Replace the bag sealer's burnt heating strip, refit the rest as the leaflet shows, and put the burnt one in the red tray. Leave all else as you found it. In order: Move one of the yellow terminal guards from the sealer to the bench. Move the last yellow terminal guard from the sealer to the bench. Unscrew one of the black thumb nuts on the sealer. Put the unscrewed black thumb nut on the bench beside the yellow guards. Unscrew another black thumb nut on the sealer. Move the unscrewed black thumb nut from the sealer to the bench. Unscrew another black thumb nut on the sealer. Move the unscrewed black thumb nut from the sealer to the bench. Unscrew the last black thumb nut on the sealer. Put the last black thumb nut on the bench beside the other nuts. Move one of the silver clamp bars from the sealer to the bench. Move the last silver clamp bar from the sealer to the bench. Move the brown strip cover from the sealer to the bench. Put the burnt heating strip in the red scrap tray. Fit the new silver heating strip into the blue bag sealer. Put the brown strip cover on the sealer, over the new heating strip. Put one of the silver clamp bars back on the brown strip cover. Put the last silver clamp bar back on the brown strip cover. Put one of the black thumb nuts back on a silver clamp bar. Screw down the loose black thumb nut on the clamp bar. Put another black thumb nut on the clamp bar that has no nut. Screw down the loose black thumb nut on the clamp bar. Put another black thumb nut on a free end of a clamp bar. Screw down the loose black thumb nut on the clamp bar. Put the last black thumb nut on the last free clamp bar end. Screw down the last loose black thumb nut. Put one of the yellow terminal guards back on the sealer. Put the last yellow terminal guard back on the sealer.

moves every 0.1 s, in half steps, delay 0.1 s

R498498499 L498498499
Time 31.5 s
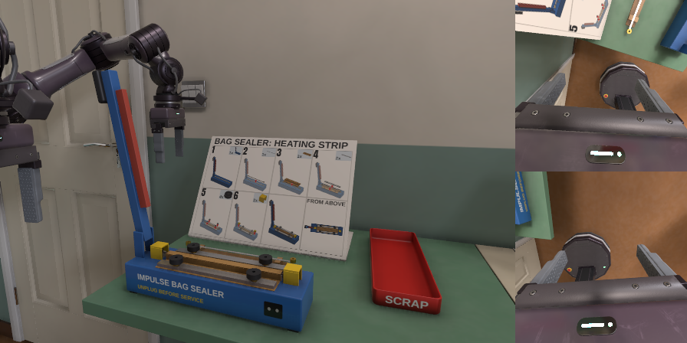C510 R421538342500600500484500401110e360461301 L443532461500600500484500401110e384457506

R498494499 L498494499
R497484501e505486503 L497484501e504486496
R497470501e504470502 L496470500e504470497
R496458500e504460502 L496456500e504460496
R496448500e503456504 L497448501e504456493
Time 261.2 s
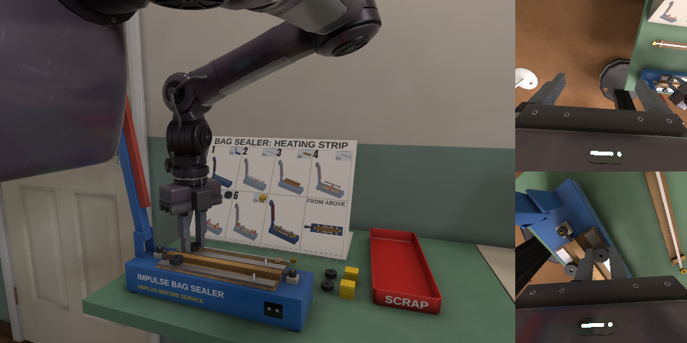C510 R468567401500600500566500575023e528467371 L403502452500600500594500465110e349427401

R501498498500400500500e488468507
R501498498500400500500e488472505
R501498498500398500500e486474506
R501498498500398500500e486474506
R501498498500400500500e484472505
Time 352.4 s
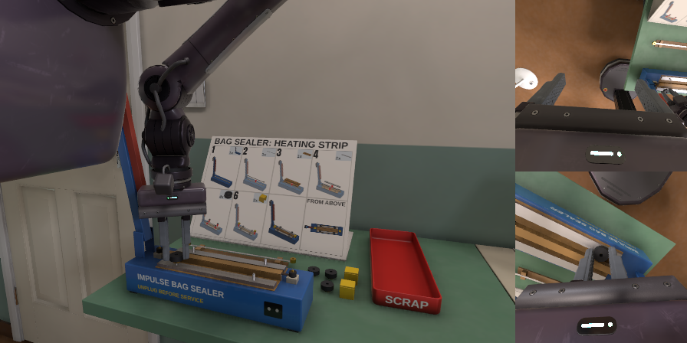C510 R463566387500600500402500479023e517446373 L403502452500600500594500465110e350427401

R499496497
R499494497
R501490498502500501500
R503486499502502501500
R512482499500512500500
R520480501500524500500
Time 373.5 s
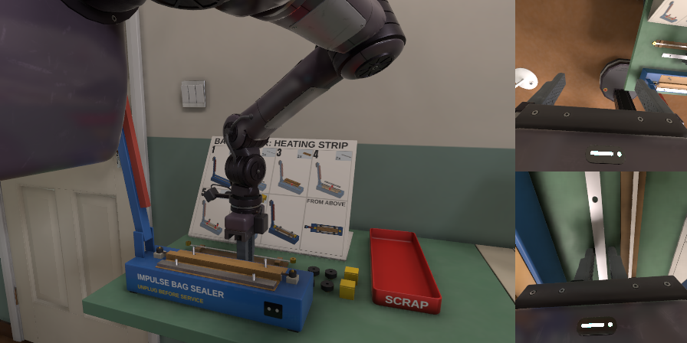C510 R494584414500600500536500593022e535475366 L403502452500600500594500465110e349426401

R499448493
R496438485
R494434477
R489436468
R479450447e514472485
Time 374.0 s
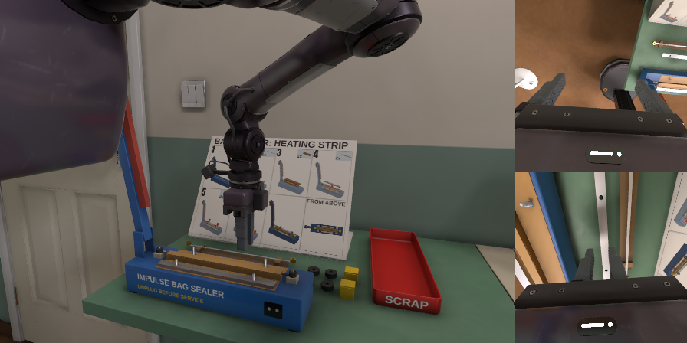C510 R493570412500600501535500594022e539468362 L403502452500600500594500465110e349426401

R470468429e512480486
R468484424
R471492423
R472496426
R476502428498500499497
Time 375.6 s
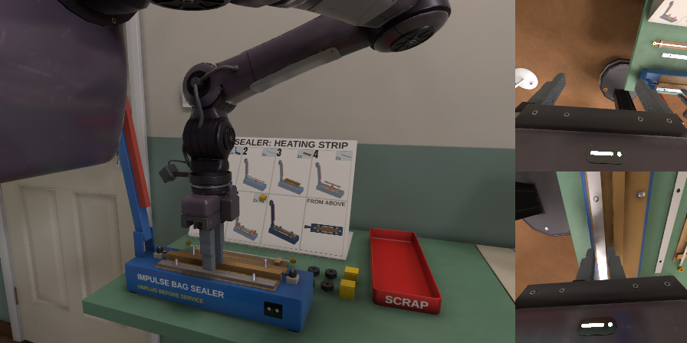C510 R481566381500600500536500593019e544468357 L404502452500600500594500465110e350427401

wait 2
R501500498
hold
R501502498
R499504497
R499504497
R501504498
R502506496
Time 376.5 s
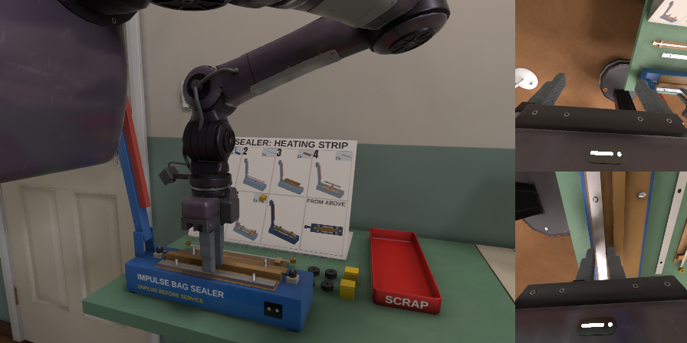C510 R481567381500600500536500593019e544469358 L404502452500600500594500465110e350427401

R502506496
R501504498
R499504497e498498504
R499506497499500502500e499498502
R501506498
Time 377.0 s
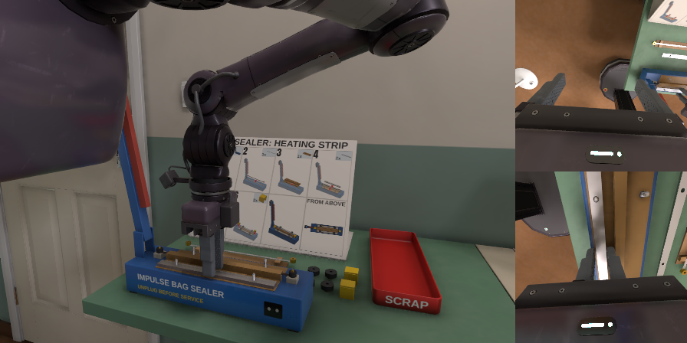C510 R481569381500600500536500593019e543469358 L404502452500600500594500465110e350426401

R501504498
R501502498
R501504498
hold
hold
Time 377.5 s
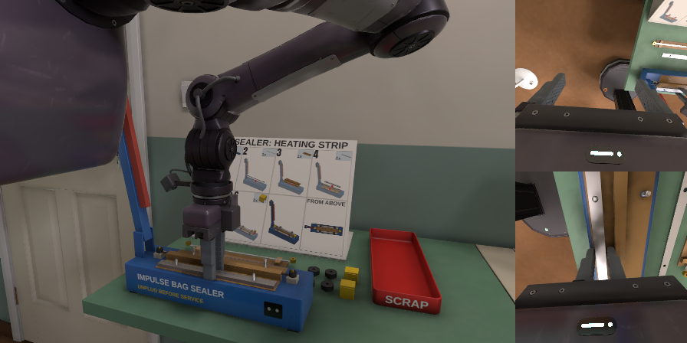C510 R481570381499600500536500593019e543470358 L404502452500600500594500465110e350427401

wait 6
R501500498500500500492
hold
hold
hold
R501500498500500500494
hold
R499500497500500500494
hold
hold
hold
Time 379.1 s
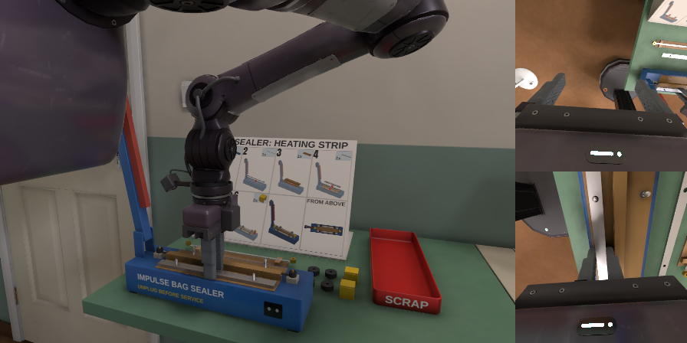C510 R481570381500600500536500593015e543470358 L404502452500600500594500465110e350427401

R501498498
R501496498
R501494498
R499492497
R499492497
R501490498
R501490498
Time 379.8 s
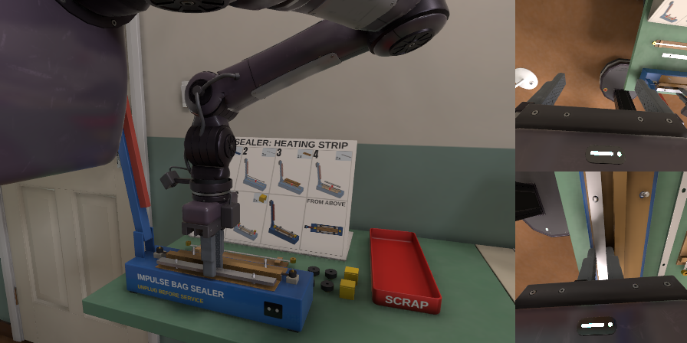C510 R481569381500600500536501593015e543469358 L404502452500600500594500465110e350427401

R501490498
R502490496
R500492496
R500492496
R499490497503500499500
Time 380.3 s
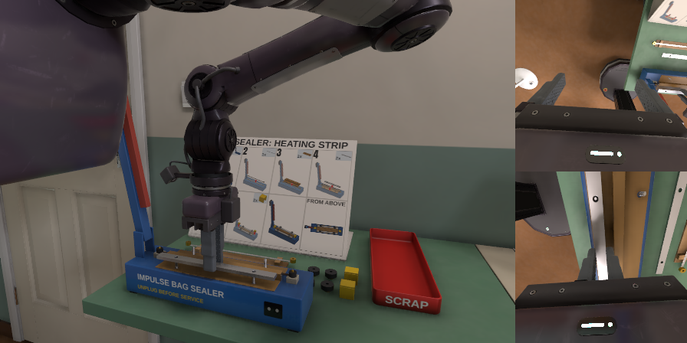C510 R481567380500600500536501593015e544468357 L404502452500600500594500465110e350427401

R499490497
R501492498
R501494498
hold
R501496498
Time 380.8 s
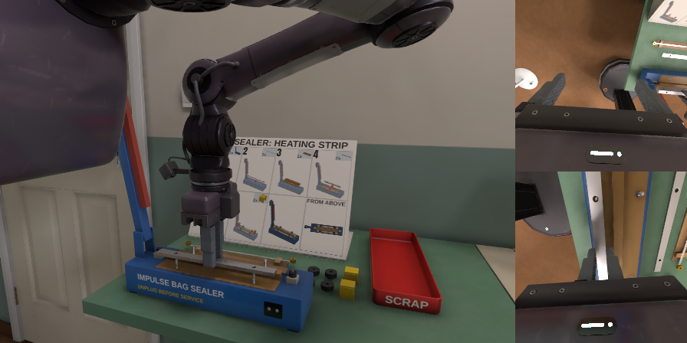C510 R481565380500600501536499593015e544467357 L404502452500600500594500465110e350427401

hold
hold
hold
R502496501 Le504492506
R503494508500502500500
R508492524
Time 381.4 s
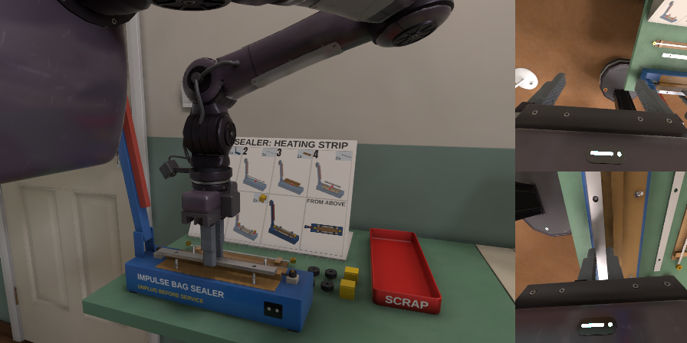C510 R481564381500600501536499593015e544466357 L404502452500600500594500465110e349426401

R514490538
R521490553
R526496560
R528506561500500500500
R525516557
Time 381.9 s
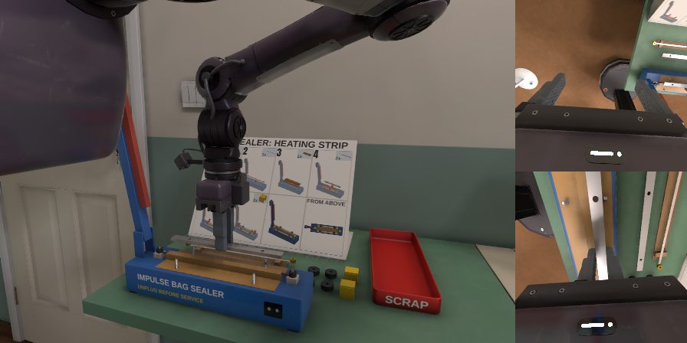C510 R485562391500600500536500593015e543464358 L403502452500600500594500465110e349426401

R519526547e485508517
R514534538e483512521
R510540525e485520517
R505546509
R502544501
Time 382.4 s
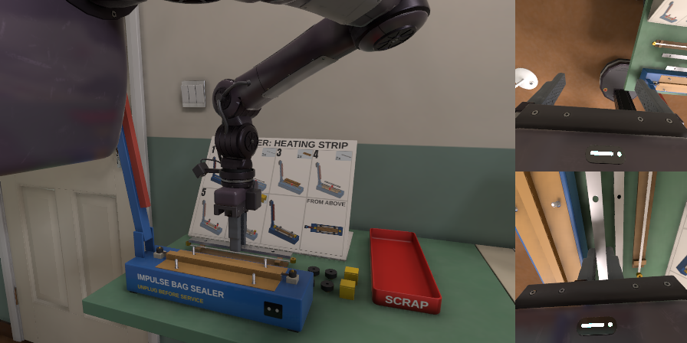C510 R490571406500600500536500593015e539468362 L404502452500600500594500465110e349426401

R503538499
R502536496
R501532498
R501522498
R501512498
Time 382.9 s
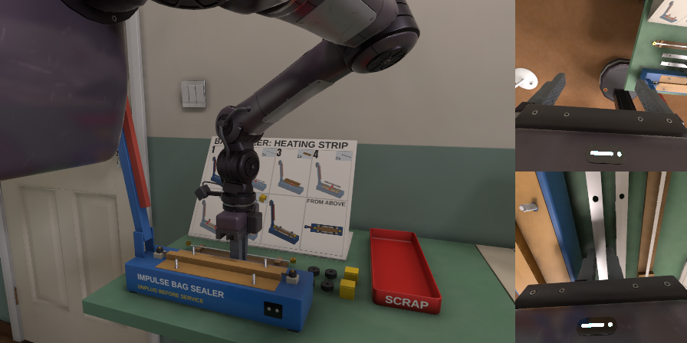C510 R491581406500600500537500593015e537474363 L404502452500600500594500465110e349426401

R499504497
R499500497
hold
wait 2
R501500498
hold
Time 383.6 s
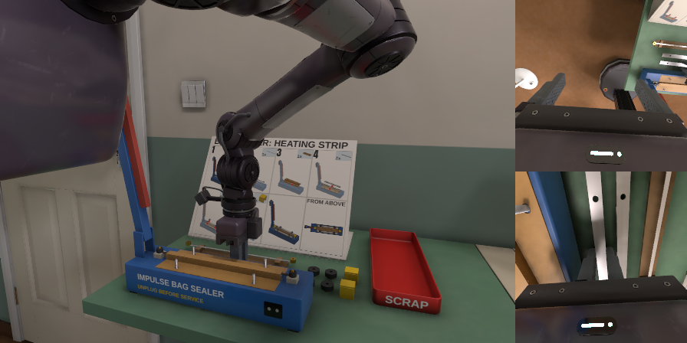C510 R491584406500600500536500593015e537475364 L403502452500600500594500465110e349426401

R501502498
hold
R502502496
hold
R501502498
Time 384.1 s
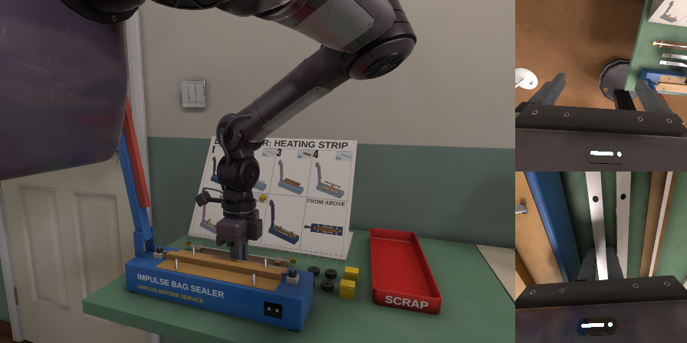C510 R491585406500600500536500593015e537476364 L403502452500600500594500465110e349426401

R501502498
R499502497
hold
R502502496
R502502496
R501498498
hold
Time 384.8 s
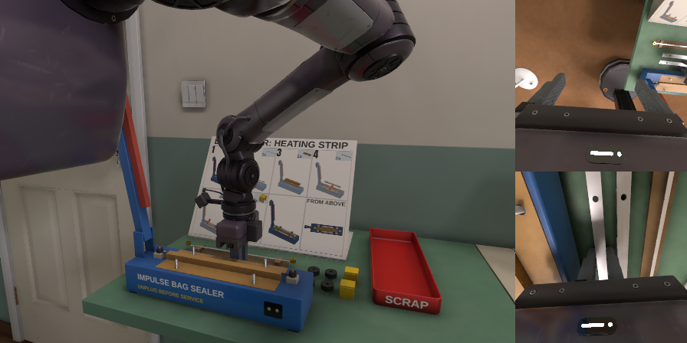C510 R491586406500600500536500593015e537476364 L403502452500600500594500465110e349426401

hold
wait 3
R502498496500500500514
R502498496500498500506
hold
R499500497500500500500
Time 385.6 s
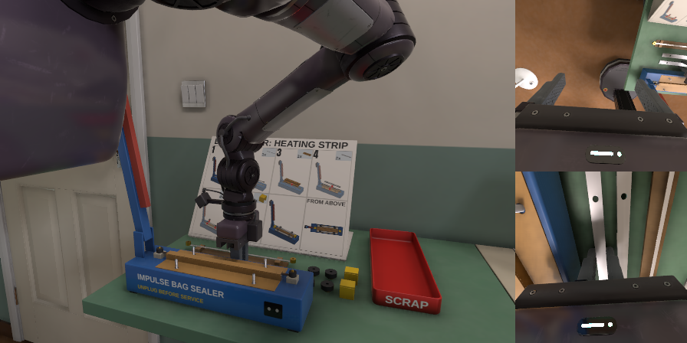C510 R491586406500600500536500593015e537476364 L404502452500600500594500465110e349426401

hold
hold
R501498498
hold
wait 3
R501494498
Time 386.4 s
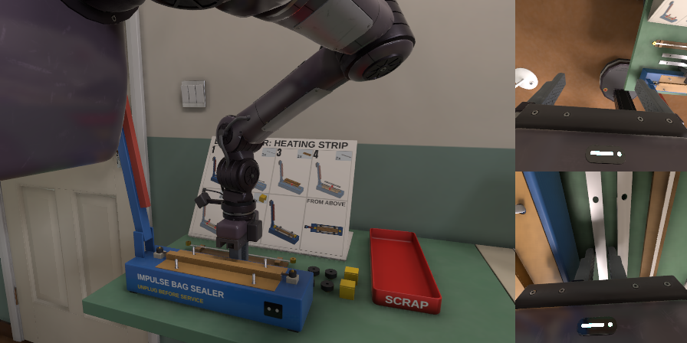C510 R491586406500600500536500593021e537476364 L403502452500600500594500465110e349426401

R501486498
R500474496
R500464496
R498452495
R496442494
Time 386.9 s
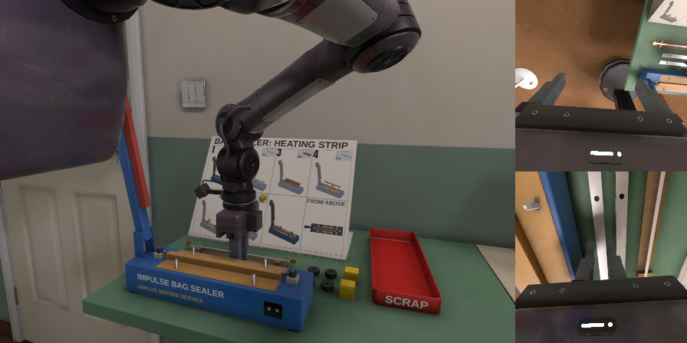C510 R491580406500600500536500593021e538474363 L404502452500600500594500465110e349426401

R497432492
R495432487500500500503
R488446465e511472487
R480466446e513480487
R477486437e512494488
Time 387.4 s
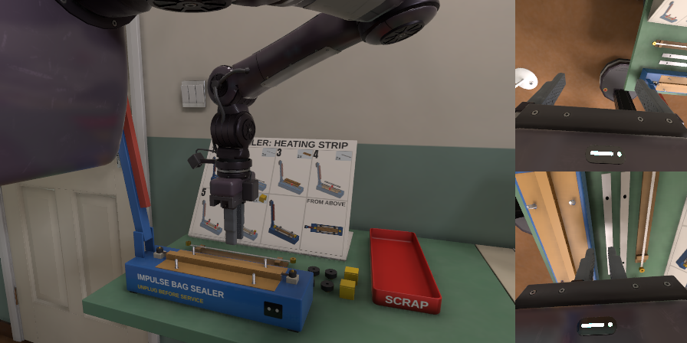C510 R489564402500600501536500593021e542465360 L404502452500600500594500465110e349427401

R478500440e508500493
R483512449
R488516465
R494516481
R496516489
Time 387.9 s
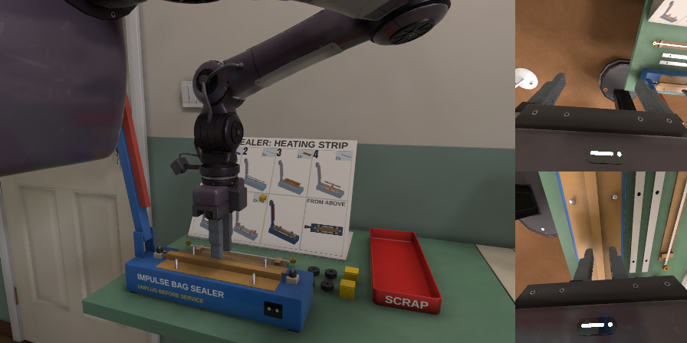C510 R484565388500600500536500593024e544466357 L403502452500600500594500465110e349426401

R498514495
R499512497
R501510498
R501510498
R501508498
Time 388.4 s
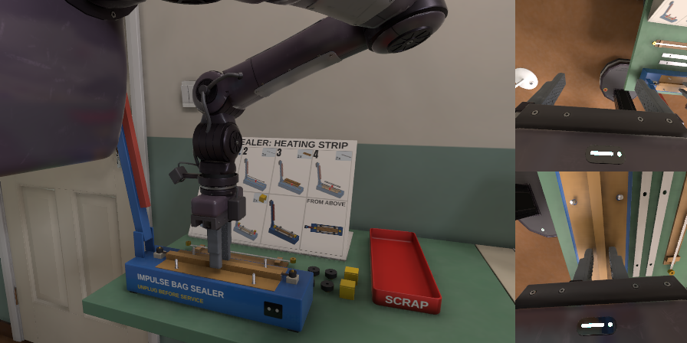C510 R483568387500600500536500593024e543468358 L404502452500600500594500465110e349426401

R501504498
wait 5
R501500498500500500495
hold
hold
R499498497
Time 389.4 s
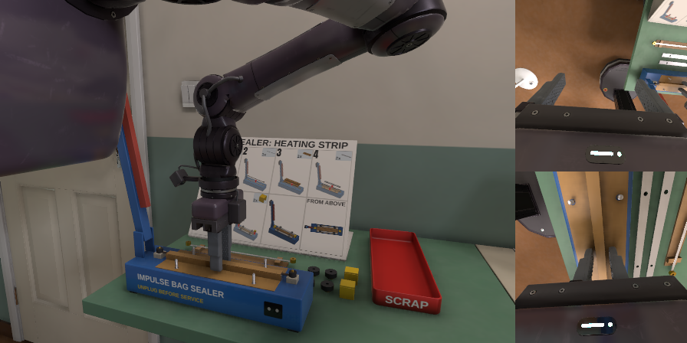C510 R483570387500600500536500593024e543469358 L404502452500600500594500465110e349426401

R499498497502500501495
hold
R502500496500500500496
hold
R501500498500500500496
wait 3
R501498498
hold
R499494497
